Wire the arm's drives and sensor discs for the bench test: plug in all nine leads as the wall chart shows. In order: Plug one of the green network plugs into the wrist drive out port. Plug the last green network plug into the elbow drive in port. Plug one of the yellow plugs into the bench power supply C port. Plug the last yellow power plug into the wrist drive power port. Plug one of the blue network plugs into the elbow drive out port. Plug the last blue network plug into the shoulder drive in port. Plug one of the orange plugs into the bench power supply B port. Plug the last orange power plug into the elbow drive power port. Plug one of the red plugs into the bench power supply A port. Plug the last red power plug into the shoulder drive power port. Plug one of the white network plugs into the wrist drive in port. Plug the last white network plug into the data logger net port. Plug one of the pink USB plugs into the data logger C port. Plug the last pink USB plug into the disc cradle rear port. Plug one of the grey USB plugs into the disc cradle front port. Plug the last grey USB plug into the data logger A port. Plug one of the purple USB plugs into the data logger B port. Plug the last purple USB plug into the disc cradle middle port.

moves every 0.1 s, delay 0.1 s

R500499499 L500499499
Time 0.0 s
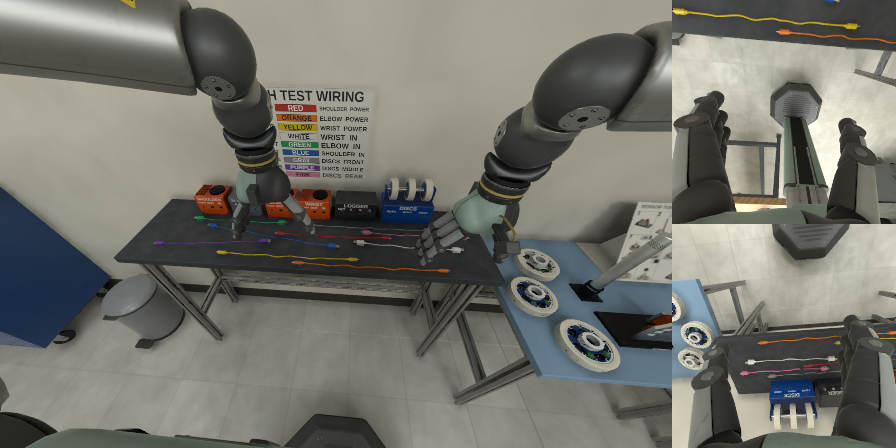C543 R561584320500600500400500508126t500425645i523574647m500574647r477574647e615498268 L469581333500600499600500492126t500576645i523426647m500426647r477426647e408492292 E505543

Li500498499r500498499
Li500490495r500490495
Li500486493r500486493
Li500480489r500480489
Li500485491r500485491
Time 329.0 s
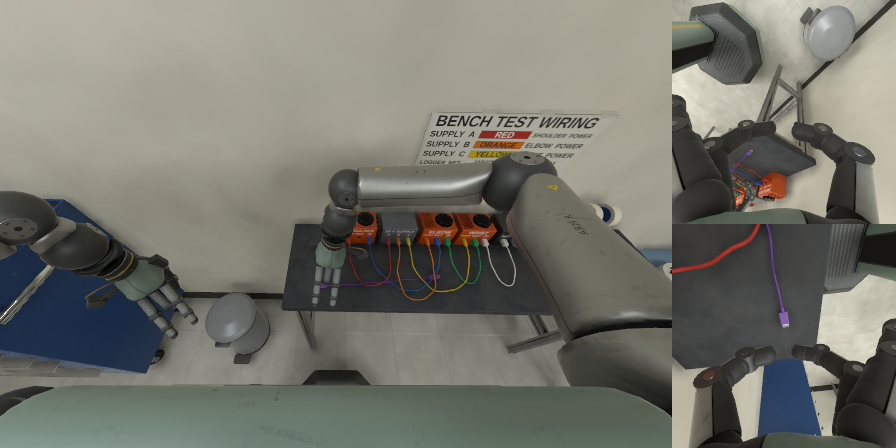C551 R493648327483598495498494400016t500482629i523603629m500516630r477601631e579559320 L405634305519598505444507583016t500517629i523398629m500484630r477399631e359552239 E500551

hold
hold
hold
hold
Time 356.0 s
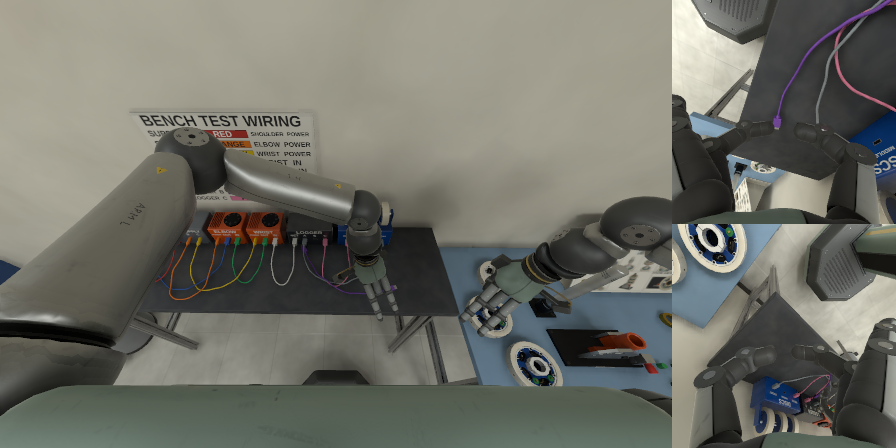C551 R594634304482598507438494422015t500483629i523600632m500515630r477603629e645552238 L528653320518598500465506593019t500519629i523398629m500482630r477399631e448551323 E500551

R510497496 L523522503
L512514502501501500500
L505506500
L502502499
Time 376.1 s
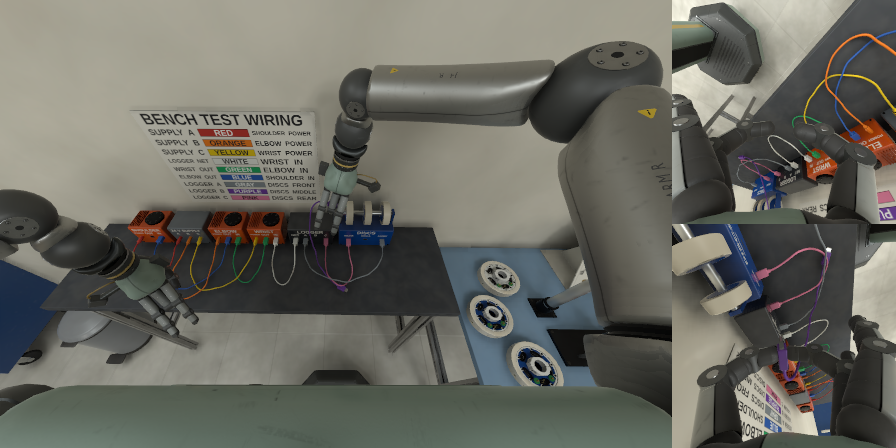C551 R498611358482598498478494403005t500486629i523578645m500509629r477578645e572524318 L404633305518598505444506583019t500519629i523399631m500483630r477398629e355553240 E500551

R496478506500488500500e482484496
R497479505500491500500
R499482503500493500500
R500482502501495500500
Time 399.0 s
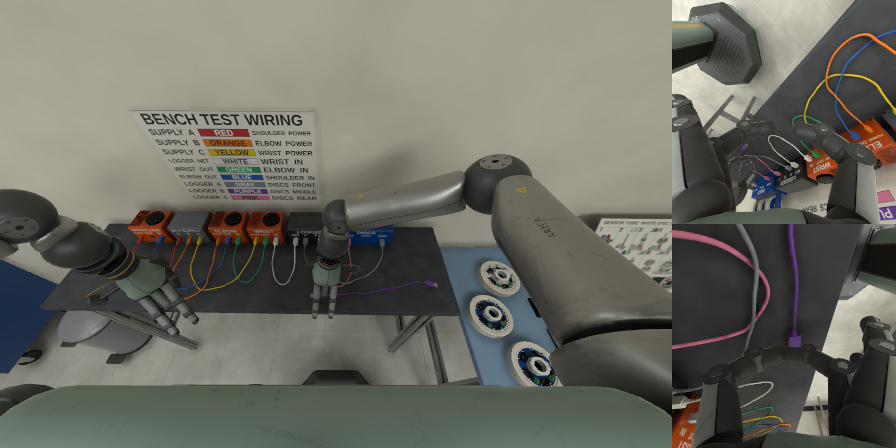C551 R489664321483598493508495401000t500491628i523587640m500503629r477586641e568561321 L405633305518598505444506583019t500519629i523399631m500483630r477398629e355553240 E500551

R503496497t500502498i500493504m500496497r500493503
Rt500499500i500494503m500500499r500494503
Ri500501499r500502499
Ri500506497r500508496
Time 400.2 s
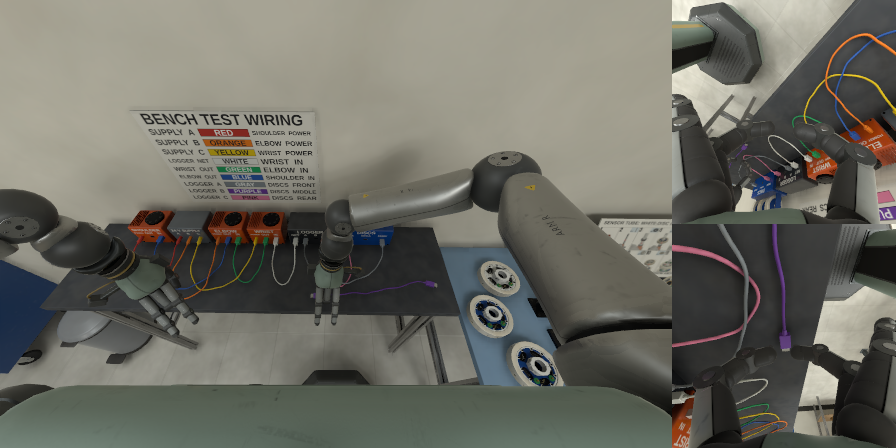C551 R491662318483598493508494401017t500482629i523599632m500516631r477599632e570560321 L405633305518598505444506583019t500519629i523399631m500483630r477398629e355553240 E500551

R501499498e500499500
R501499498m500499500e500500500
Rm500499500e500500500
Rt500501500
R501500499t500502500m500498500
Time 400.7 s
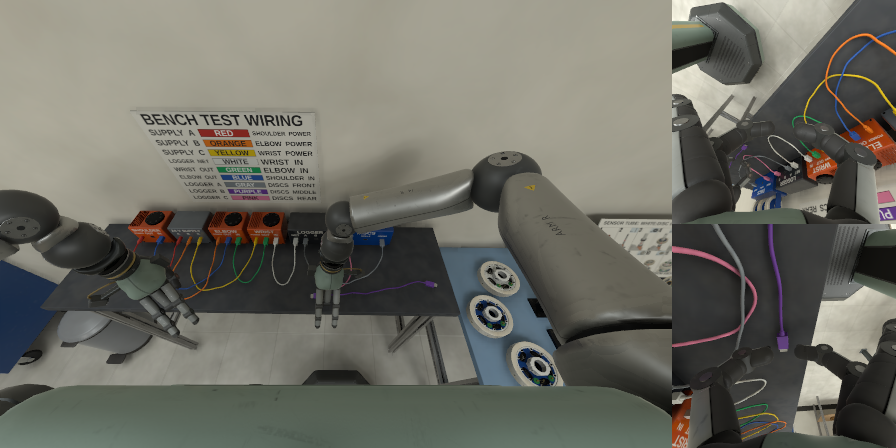C551 R491662318483598493508494401021t500480629i523603629m500518631r477602629e570560321 L405634305518598505444506583019t500519629i523399631m500483630r477398629e355553240 E500551

R501507498499501500500i500499501m500498499r500500501
R500515498t500504499i500496503m500493497r500498502
R500520498500502500500t500499500i500500501m500499500r500500501
R500521498t500503499i500499501m500495498r500498502
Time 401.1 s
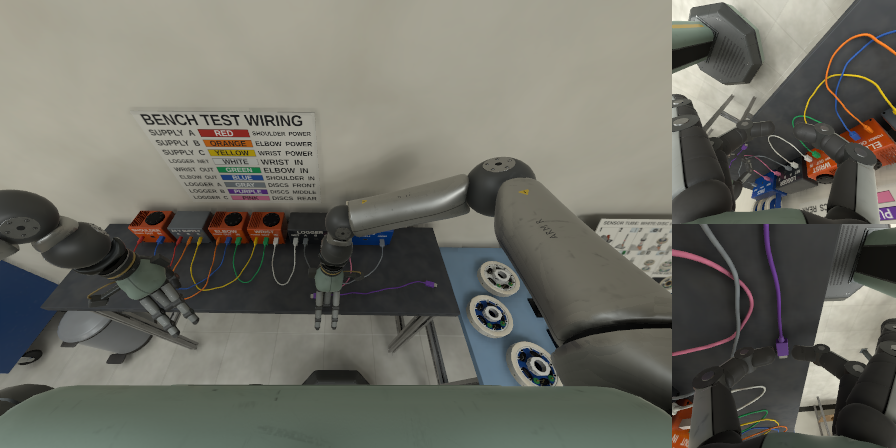C551 R490667318483598492507493400015t500482628i523601631m500514629r477602630e570562321 L405634305518598505444506583019t500519629i523399631m500483630r477398629e355553240 E500551

R500517498t500500501i500502498m500502502r500501499
R501511499i500501499
hold
hold
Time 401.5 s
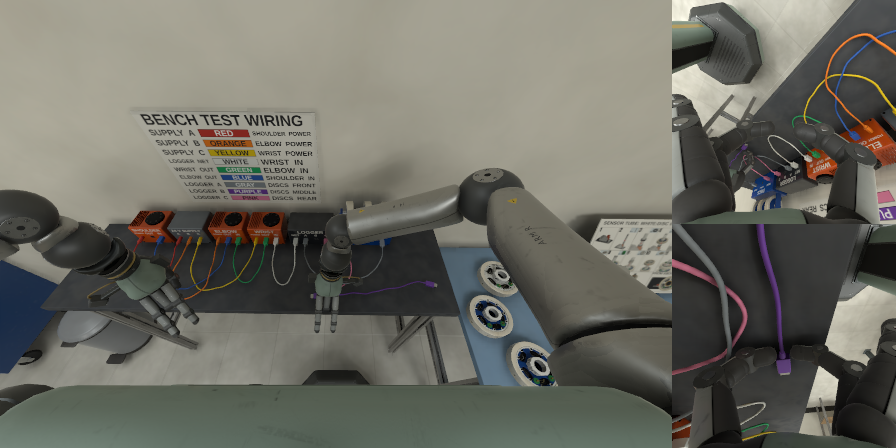C551 R490673318483598493506494400014t500483628i523602629m500515630r477602629e568567320 L405634305518598505444506583019t500519629i523399631m500483630r477398629e355553240 E500551

R503501499t500501501m500498500
R504501499t500504501m500495500
hold
Rt500503501m500495500
R502500498t500503501m500495500
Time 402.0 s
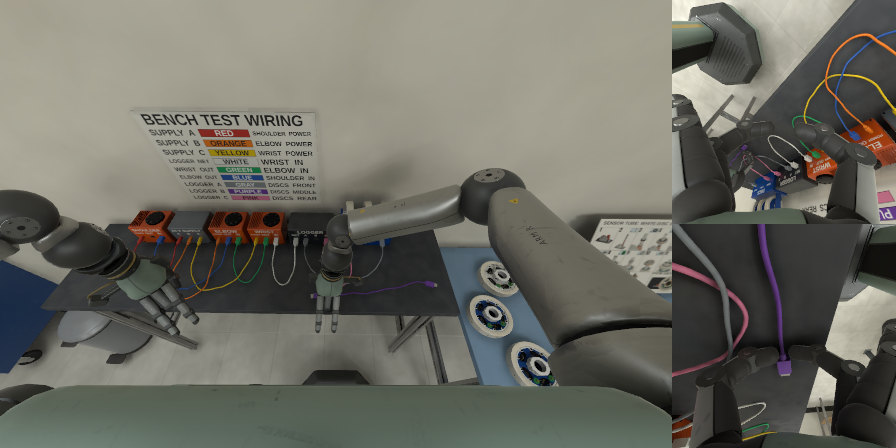C551 R491673318483598493506494400008t500486628i523602629m500512631r477603629e569567320 L405634305518598505444506583019t500519629i523399631m500483630r477398629e355552240 E500551

Rm500495500
Rt500503501m500495500
Rt500503501m500495500
Rt500504501m500495500
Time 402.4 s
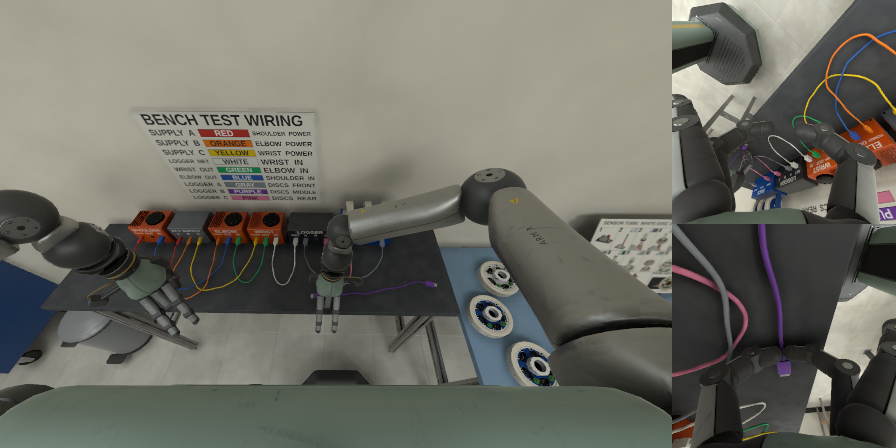C551 R491673317483598493506494400000t500489628i523602629m500507631r477603629e569567320 L405634305518598505444506583019t500519629i523399631m500483630r477398629e355553240 E500551

Rt500499500m500494499
Rt500502499i500500501m500495497r500499501
Rt500503498i500497503m500493496r500496503
Rt500504498m500494496r500496504
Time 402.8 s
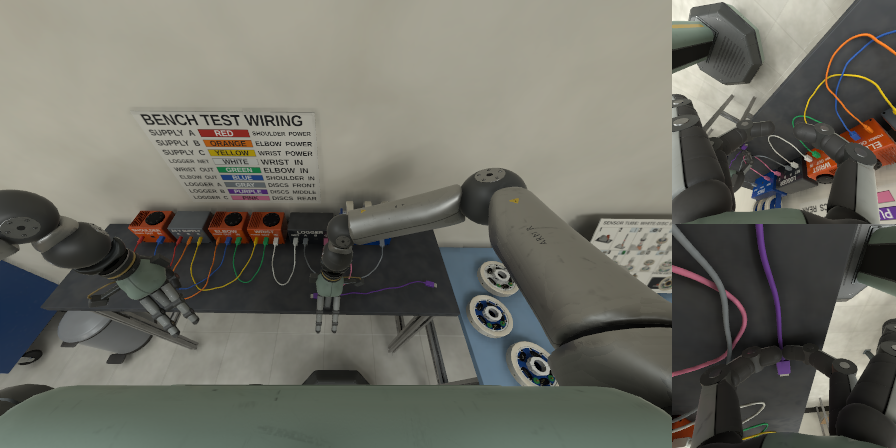C551 R491673317483598493506494400000t500489629i523603629m500505631r477602629e569567320 L405634305518598505444506583019t500519629i523399631m500483630r477398629e355553240 E500551

Rt500502499i500498502m500497497r500498502
Rt500498500i500501499m500504499r500501499
Rt500496500i500502498m500508499r500502498
Rt500495501i500502498m500508500r500504496
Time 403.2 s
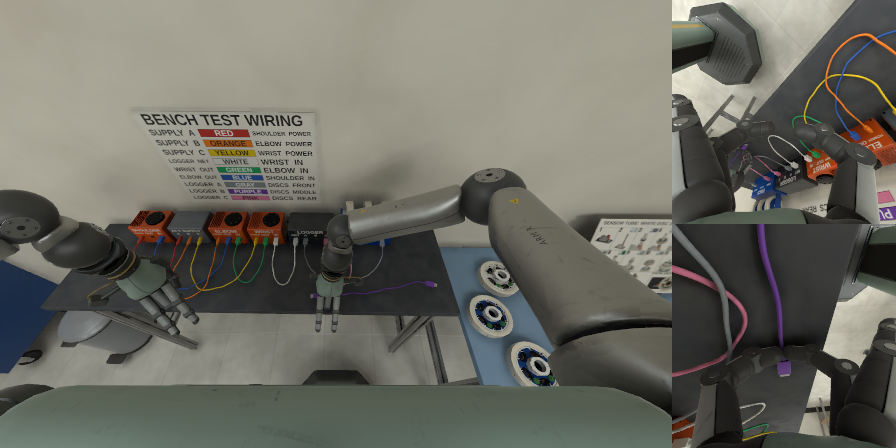C551 R491673317483598493506494400001t500489628i523601631m500507630r477598633e569567320 L405634305518598505444506583019t500519629i523399631m500483630r477398629e355552240 E500551

Rt500494501r500504496
Rt500495502
R501500500t500495502r500504496
Rr500504496
R500500500498500500500
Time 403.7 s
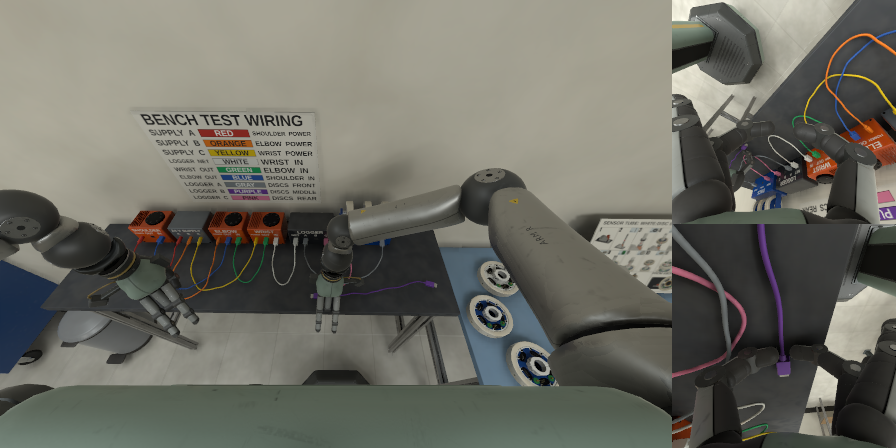C551 R491673317483598493506494400011t500485628i523602629m500514630r477598633e569567320 L405634305518598505444506583019t500519629i523399631m500483630r477398629e355552240 E500551

R499499501496501500500t500496503
R497500500496501500500r500504496
R496501500t500497503
R497502499
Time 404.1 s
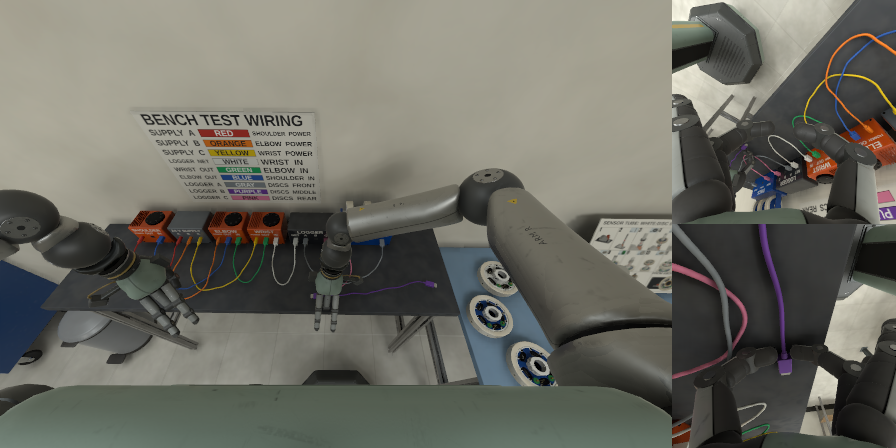C551 R490673318483598489505490401013t500484628i523602629m500514630r477598633e568567320 L404634305518598505444506583019t500519629i523399631m500483630r477398629e355552240 E500551

Rr500506494
Rt500497504
hold
Rt500499503m500498500r500504496
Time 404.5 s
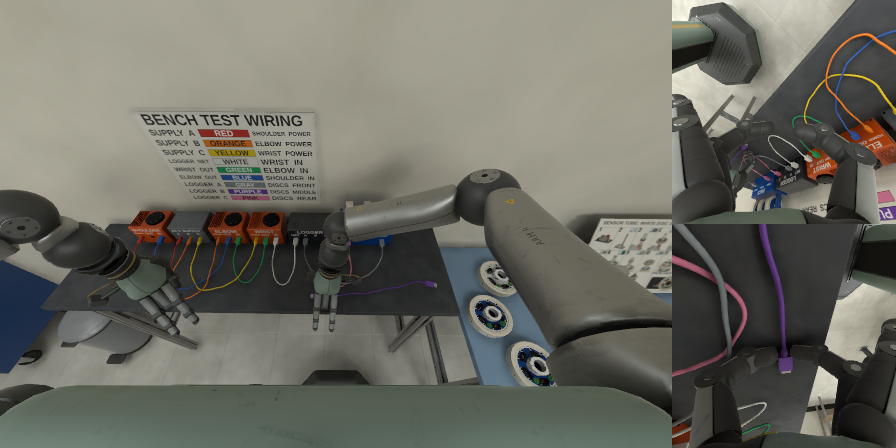C551 R489673318483598489505490401012t500484628i523602629m500514630r477599632e567567320 L404634305518598505444506583019t500519629i523399631m500483630r477398629e355553241 E500551

R501501497t500503501m500495500
R502501496t500504501
R503501496499499500500m500495500
Rt500499501m500498500e498497501
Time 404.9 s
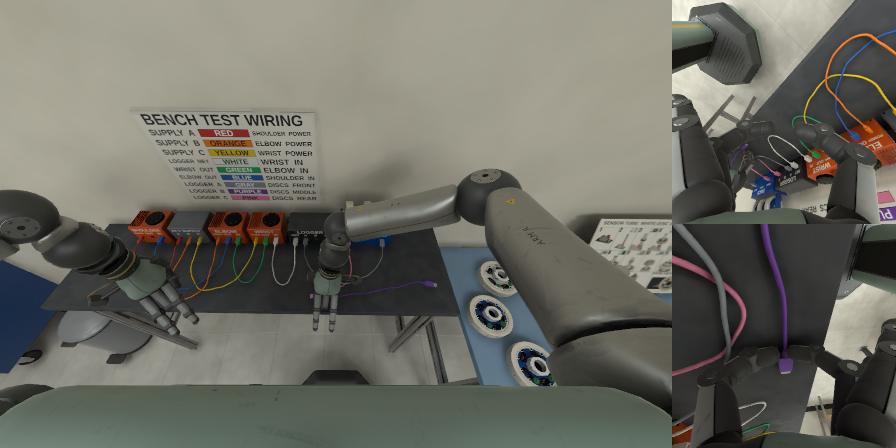C551 R489673317483598489505489401007t500487628i523602629m500511631r477598633e567567320 L404634305518598505444506583019t500519629i523399631m500483630r477398629e355552240 E500551

R502501498t500502499i500499501m500494497r500503497
Rt500505497i500494505m500490494r500500499
Rt500508496m500486491r500497502
Ri500494505m500488493r500496503
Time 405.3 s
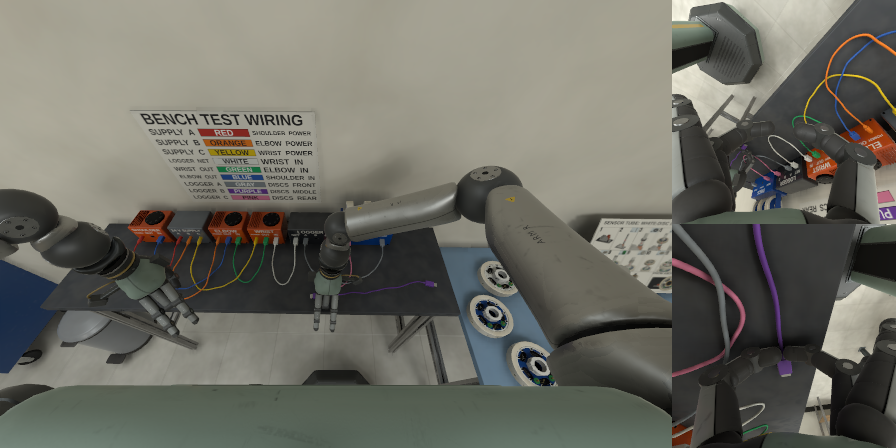C551 R490673317484598488506489401000t500489627i523599632m500506629r477596635e567566320 L405633305518598505444506583019t500519629i523399631m500483630r477398629e355553240 E500551

Ri500494505m500489494r500496503
Rt500507497i500493505m500488493r500498501
Rt500508496i500493505m500487492r500499500
Ri500493504
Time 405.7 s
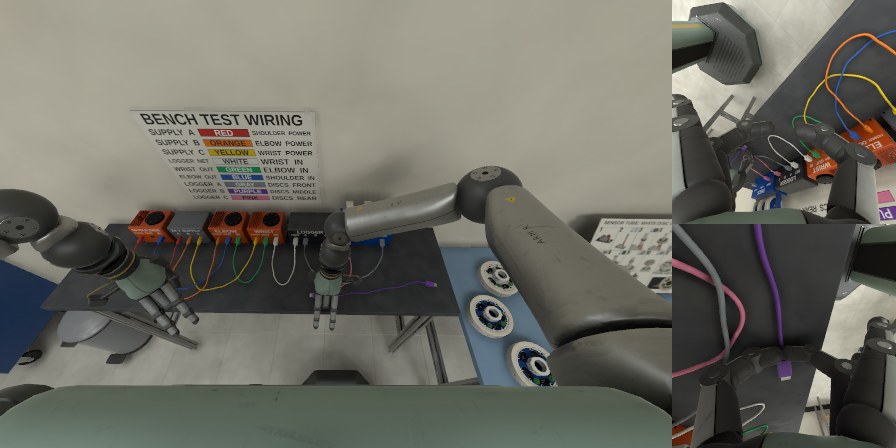C551 R490673317484598488506489401000t500489628i523592638m500506630r477588641e567566320 L405633305518598505444506583019t500519629i523399631m500483630r477398629e355552240 E500551

Ri500505496r500504498
Ri500508494r500504498
hold
Ri500509493r500503498
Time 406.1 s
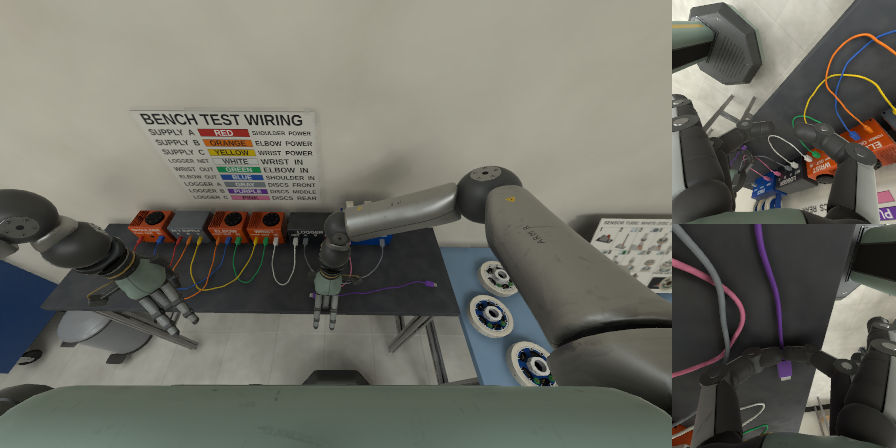C551 R490673317484598488506489401000t500489628i523595636m500506630r477589640e567566320 L405633305518598505444506583019t500519629i523399631m500483630r477398629e355552240 E500551

Ri500508493r500504498
hold
Rr500503497
hold
